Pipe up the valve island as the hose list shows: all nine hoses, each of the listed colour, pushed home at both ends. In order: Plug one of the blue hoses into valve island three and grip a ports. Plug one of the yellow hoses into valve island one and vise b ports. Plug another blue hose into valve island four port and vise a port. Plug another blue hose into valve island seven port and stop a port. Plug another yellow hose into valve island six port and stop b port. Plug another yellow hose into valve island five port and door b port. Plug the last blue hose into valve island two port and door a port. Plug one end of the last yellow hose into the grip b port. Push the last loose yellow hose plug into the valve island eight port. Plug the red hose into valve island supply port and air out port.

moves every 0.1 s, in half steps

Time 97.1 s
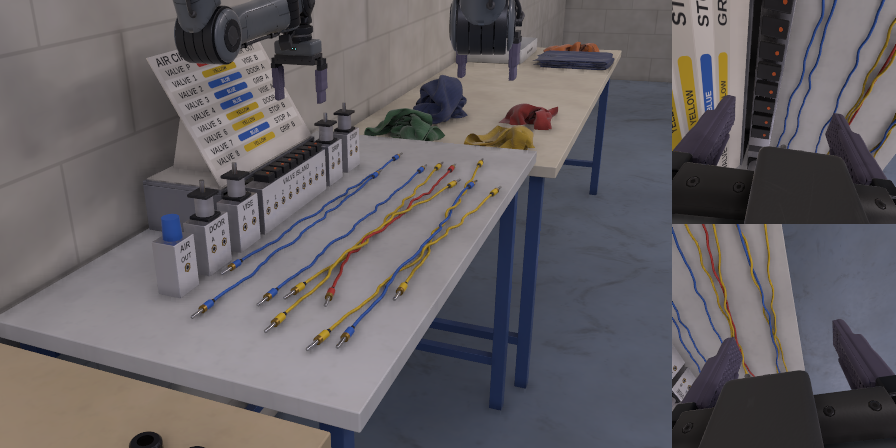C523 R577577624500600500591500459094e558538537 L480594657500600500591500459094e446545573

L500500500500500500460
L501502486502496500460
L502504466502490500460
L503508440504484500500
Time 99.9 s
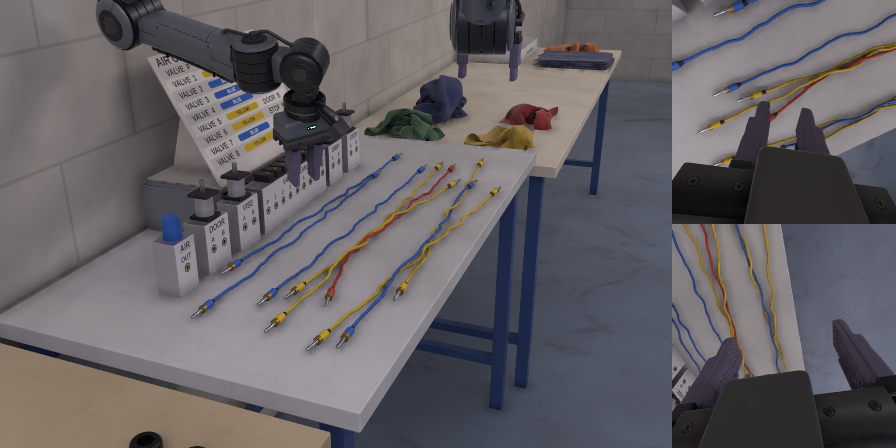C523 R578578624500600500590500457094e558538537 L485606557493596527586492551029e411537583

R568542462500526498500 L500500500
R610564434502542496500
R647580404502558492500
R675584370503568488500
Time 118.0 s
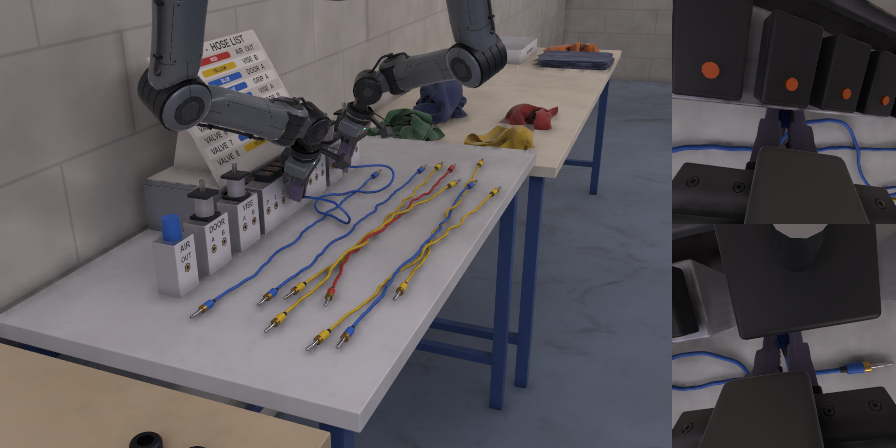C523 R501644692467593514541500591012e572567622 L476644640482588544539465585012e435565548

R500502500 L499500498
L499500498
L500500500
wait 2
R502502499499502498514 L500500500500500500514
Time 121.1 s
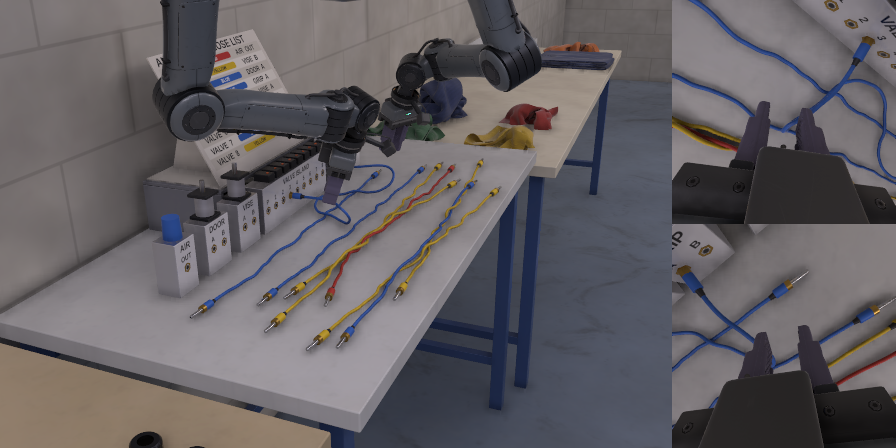C523 R532635693477594526575501566029e585566607 L496635611472592527508474596029e442567541

B460485529
R505500497 B451482535
B447480539
B447480539
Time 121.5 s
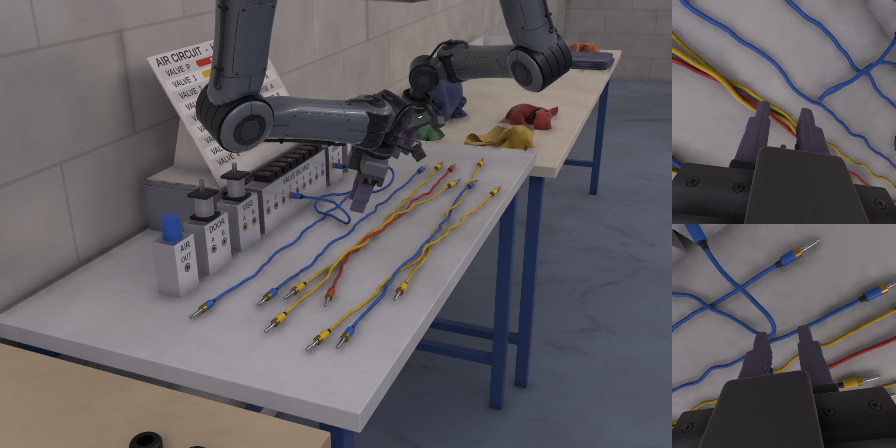C523 R537635683474594523568501574029e598566605 L511635598470592524497474597029e462567524

B451482536
B459485531
B470490522
B484495512
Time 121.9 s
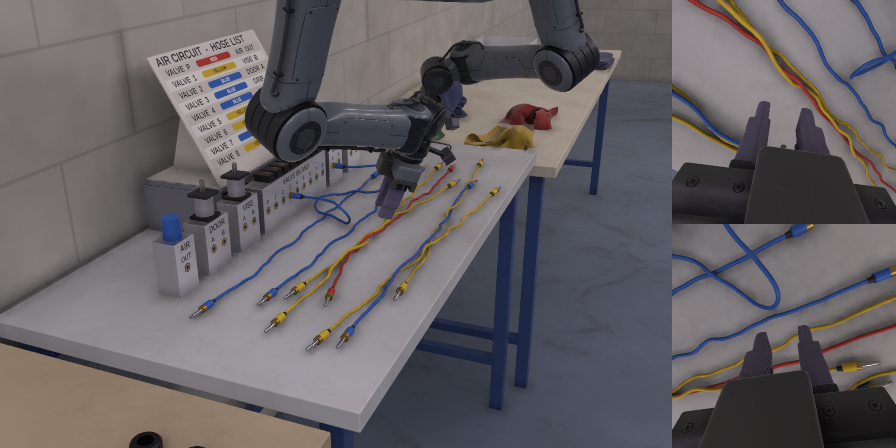C523 R542635677473594521561501579029e610566603 L523635590468592522489474596029e482567511

hold
hold
hold
hold
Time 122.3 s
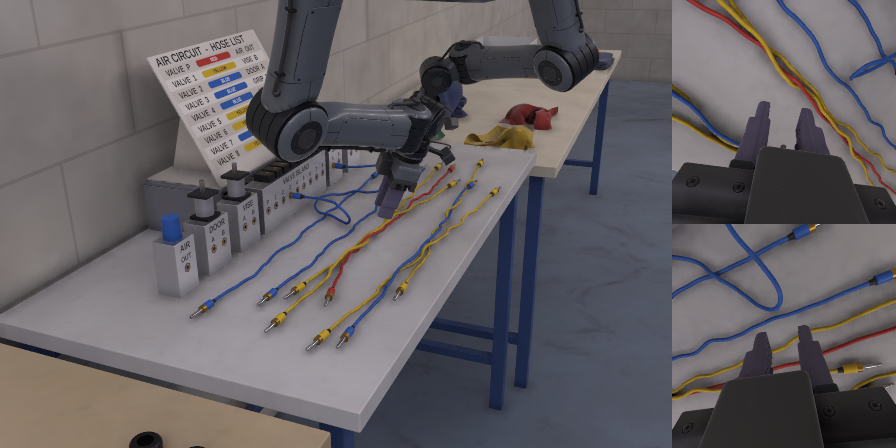C523 R541635677472594521561501579029e611566603 L522635590467592522489474596029e483567510

hold
hold
R504482507500512500500 L492482492498492499500
R511466516500526500500 L482462480495482497500
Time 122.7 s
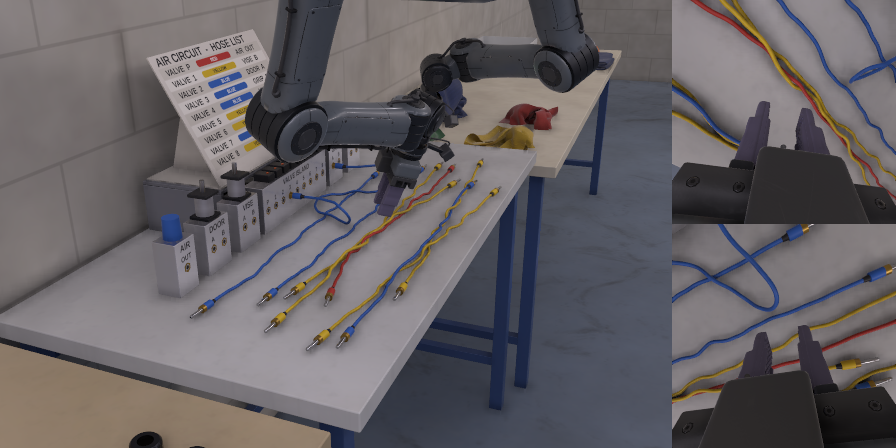C523 R542632678474594522566501575029e610566603 L521632588467593519485475596029e483567510

R514462527500532500500 L463458465493474498500
R518468536500536500500 L446462448491470498500
R524478543500536500500 L435474439491466496500
R525488547500536500500 L431488432491464496500
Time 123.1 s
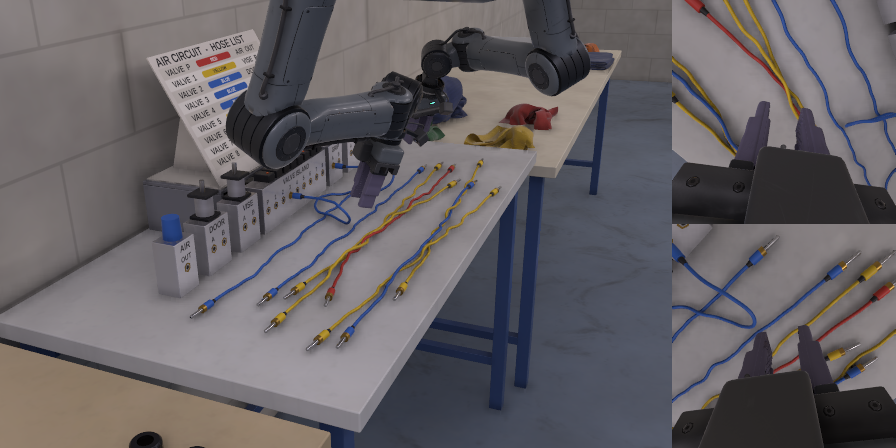C523 R547626686480594528584501555029e606567602 L509625577467594505462482591029e477567502

R528494548499536498500 L431498430489464497500
R528498548499536498500 L429502430489464497500
R528500550500536500500 L431510432491464496500
R528502550502536499500 L433518431491464496500
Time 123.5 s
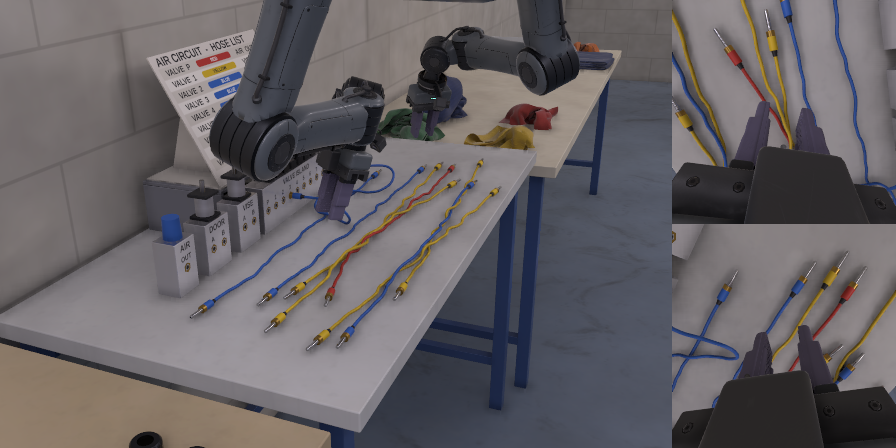C523 R553626697489594532596501529029e603568606 L494626561471595490438490578029e474567488

R530506548501536498500 L436530435489464497500
R527510546500536500500 L442544441489464497500
R525516545500536500500 L456560454491466496500
R526522543502536499500 L470568467491468496500
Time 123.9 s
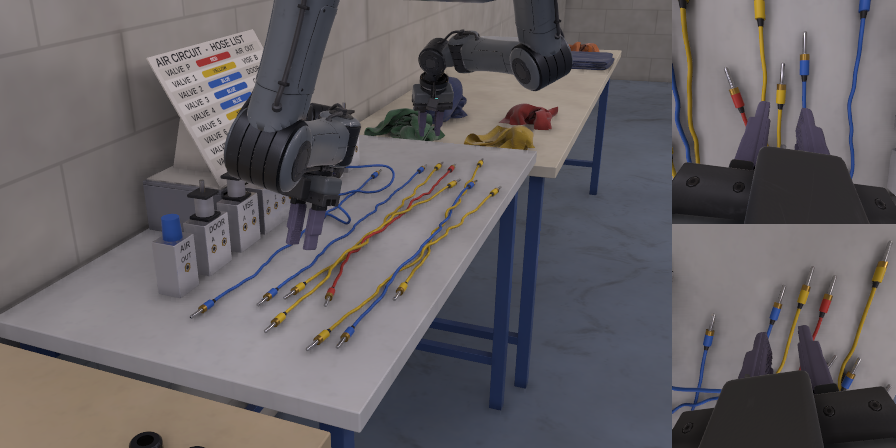C523 R559629708499594534600501502029e601567612 L482637549479595475419498559029e479568478

R525528539502536499500 L484560481493476498500
R522534533500536500500 L493544491496484499500
R516542527500536500500 L499524496498490501500
R512546520502536499500
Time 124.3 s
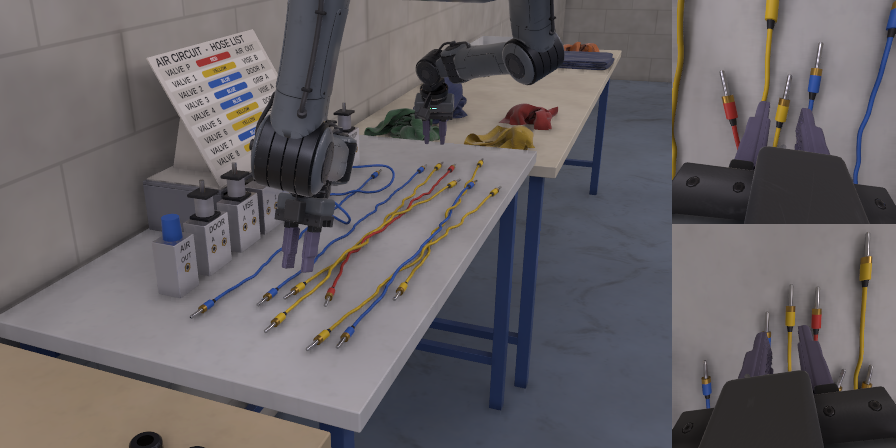C523 R563638715508594533597501474029e598565618 L481646547484594470413500549029e487571480

R509544510501532498500
R505536503499526498500 L498500501
R502520501500514500500
R500506500
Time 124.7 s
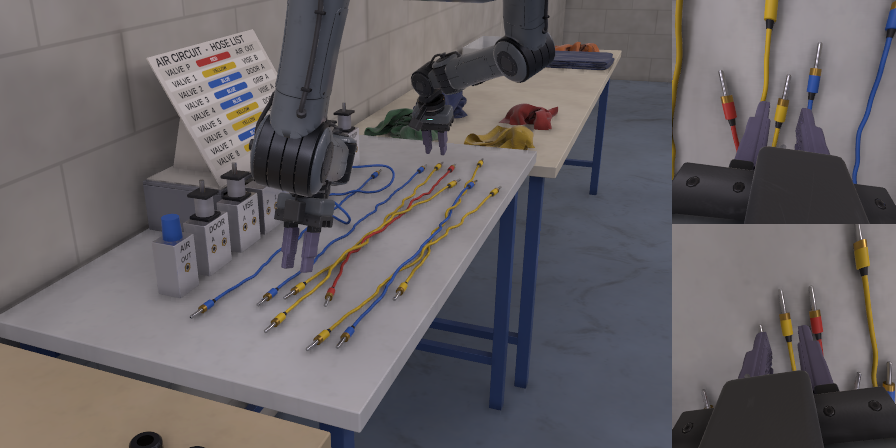C523 R564644716514594531591500459029e595565622 L481646547483594470413500549029e487571480

hold
hold
R500500500
hold
R502510501500502500500 L501508502500502500497
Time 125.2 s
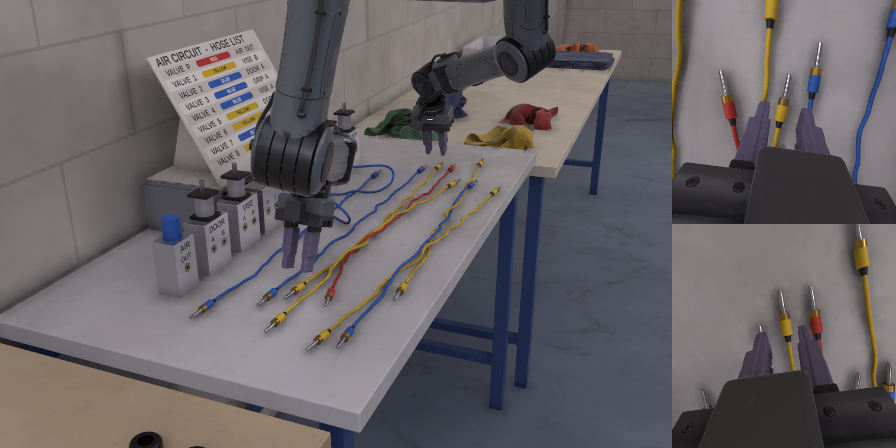C523 R564644715514594531591500459029e595565621 L481646548483594470413500549029e487571480

R503526503 L502522508500504500500
R504536505 L502532508500504500500
R504540505 L502536506500504500500
R501536502 L501532502500504500500
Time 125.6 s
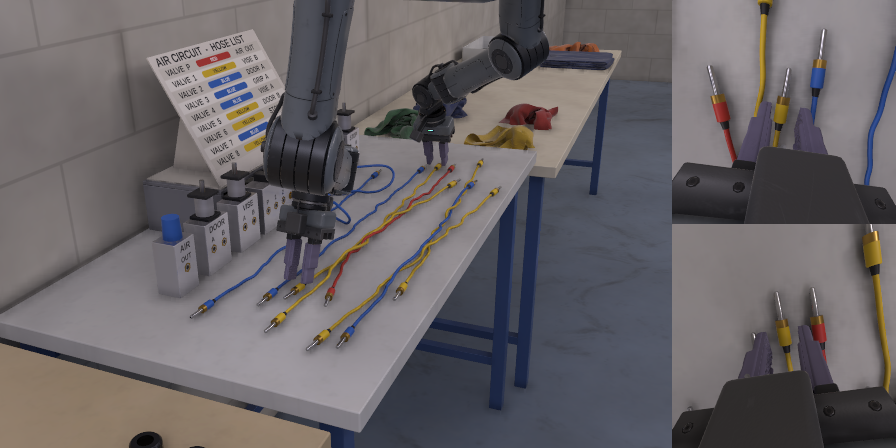C523 R565653716514594531591500458029e592564624 L481653549482594470415500552026e490572482

R499526498 L502524499
R500516500 L500514500
R500508500 L500506500
hold
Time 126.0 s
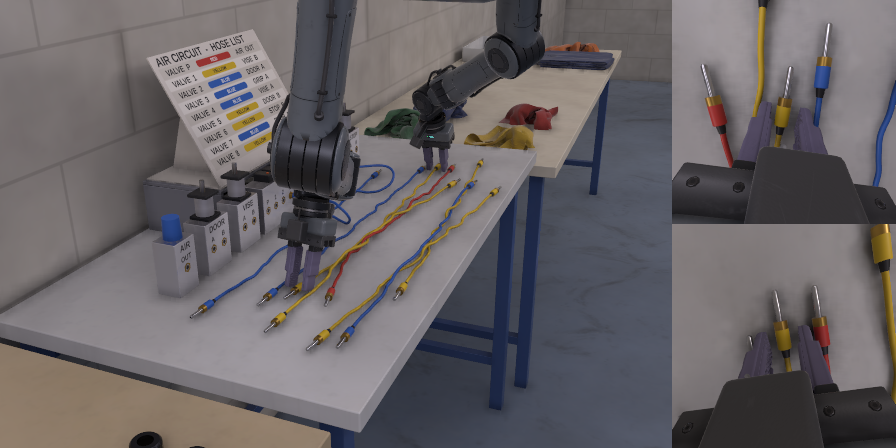C523 R565656716514594531591500459029e591563626 L481656549482594471415500552026e493572483

hold
R500500500500500500471 L500500500500500500474
hold
hold
hold
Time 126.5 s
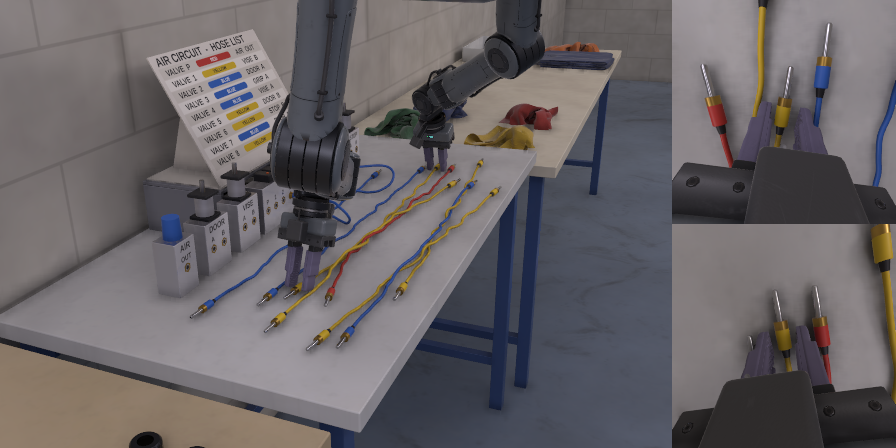C523 R565656716514594531591500459018e591563626 L481656549482594471415500552024e493572483

hold
hold
hold
hold
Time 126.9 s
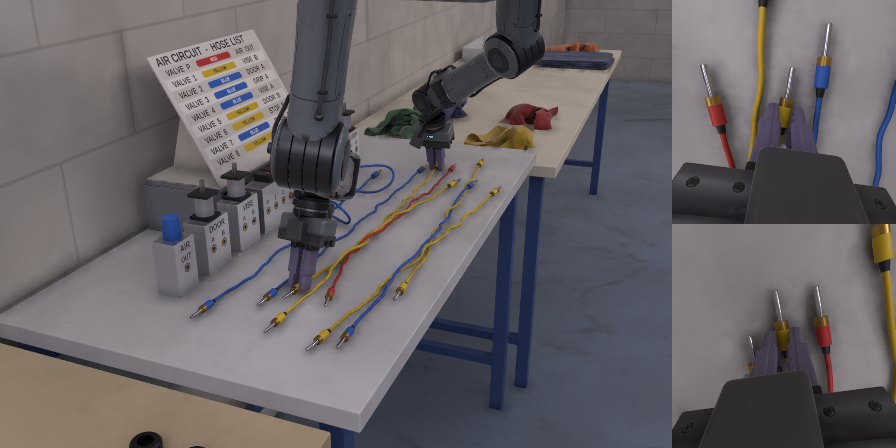C523 R565656716514594531591500459012e591563626 L481656549482594471415500552012e493572483

hold
hold
R498478499500498500500 L500482500500502500500
R495456495501494502500 L500466500502504499500
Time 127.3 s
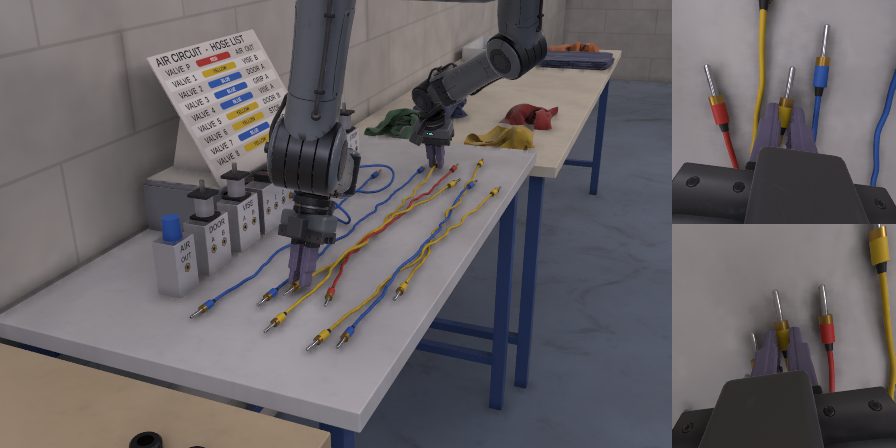C523 R565652716514594531592500460012e591564625 L481653549482594471415500553012e492572483

R484442480499484502500e537508469 L497460503504514501500
R471438462499474502500 L495460505504526501500
R460444447499468502500 L494464510505530503500
R448456433497466505500 L495468512507530502500
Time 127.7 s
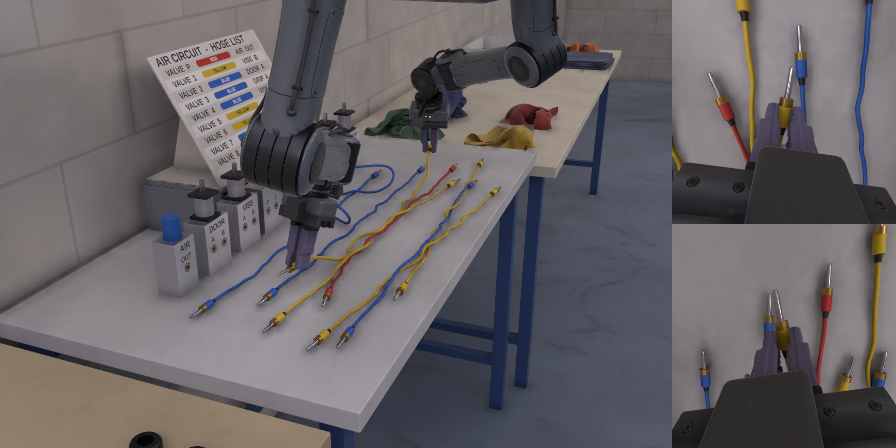C523 R557639707505594533598502479012e599566616 L480645551476595479427496568012e484570478

R443466429497464505500 L494470514507532502500
R442472425497464503500 L493470519507530502500
R441476423497464503500 L492474523506530500500
R441480423497464505500 L490476525506532500500
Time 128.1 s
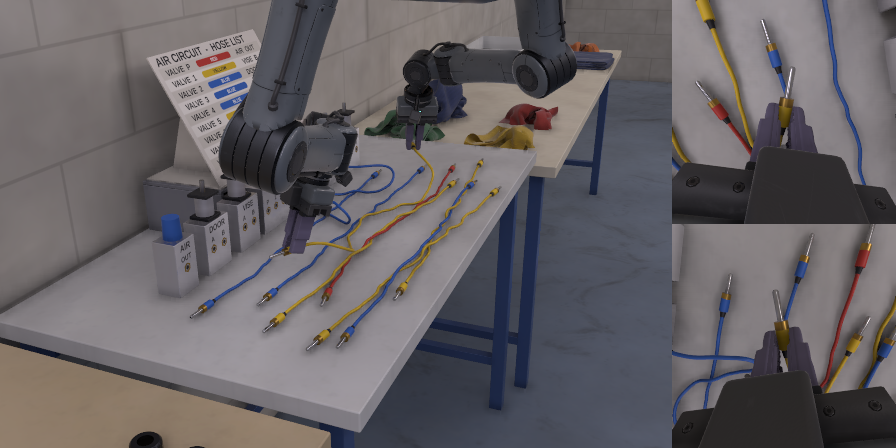C523 R545633690494595531600505506012e601569604 L478638555471595490445492583012e478568476

R441484423497464505500e502506462 L489480528507532502500
R441486423497464505500 L490482530507530502500
R439488423497464505500 L490484532507530502500
R437490422497464505500 L489486534509530502500
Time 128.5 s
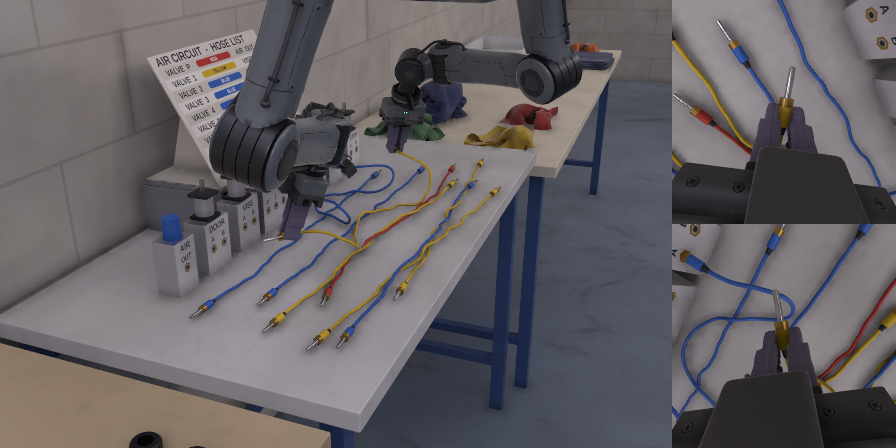C523 R532630673482595526594508533012e601570596 L476634562468595503467486593012e475566475

R436494424499466504500 L487490535509532502500
R436498426499466504500 L489492534507532502500
R436502426497464503500 L491496534507530502500
R434504425497464503500 L489498536507530502500
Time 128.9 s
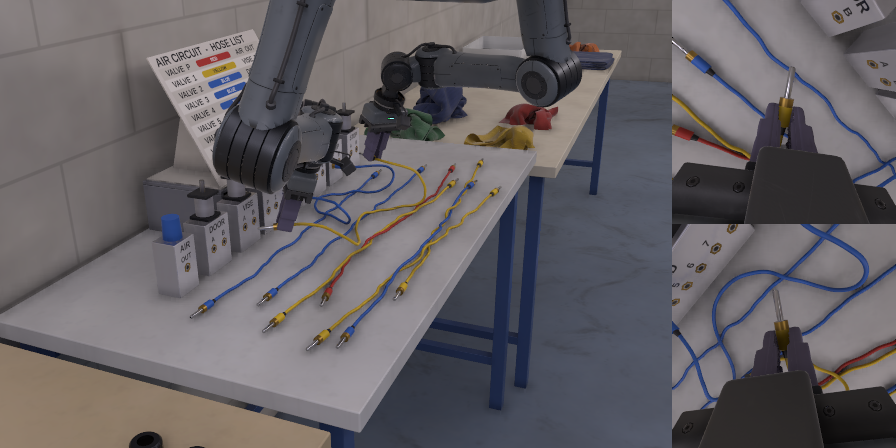C523 R517629657473594519581511557012e600571593 L474633569469594515490481598012e476567474

R432508427497464505500e492500508 L487500535507532502500
R433512429497464505500 L489502534508532500500e513502494
R432518434497464505500 L488508532508530500500e512504497
R430522434497466505500 L486510531507530502500e511504501
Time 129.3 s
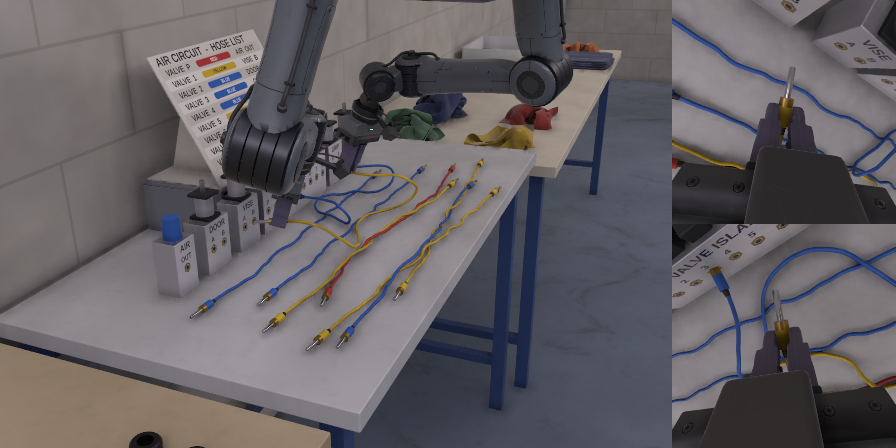C523 R502633641466594509562515577012e597571595 L471634577473592527514476596012e479567473

R433524440499466504500 L490512532507532502500e507504504
R438526447499468504500 L492516529507530502500
R451524458499474504500 L489516526507528502500
R465518470499482502500 L492514523506526500500
